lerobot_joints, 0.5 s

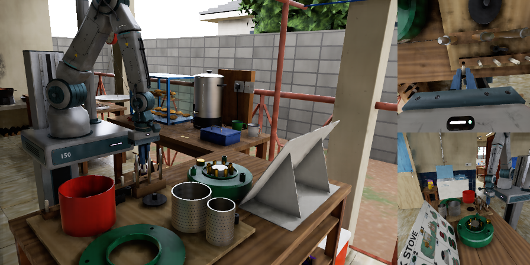R joints -31 27 -1 142 3 11 27, 330 157 903, 0 0 -100, 0 -100 0, 9. Torso joints 591. Camera 1156 -418 1279, -67 70 -26, 72 69 2
{"j1.pos": -30.8, "j2.pos": 27.1, "j3.pos": -0.8, "j4.pos": 141.6, "j5.pos": 2.9, "j6.pos": 11.3, "j7.pos": 27.4, "grip.pos": 8, "t1.pos": 590.5}

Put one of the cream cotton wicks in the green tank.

{"j1.pos": -31.4, "j2.pos": 24.7, "j3.pos": -1.2, "j4.pos": 140.3, "j5.pos": 2.8, "j6.pos": 15.1, "j7.pos": 27.7, "grip.pos": 7, "t1.pos": 590.6}
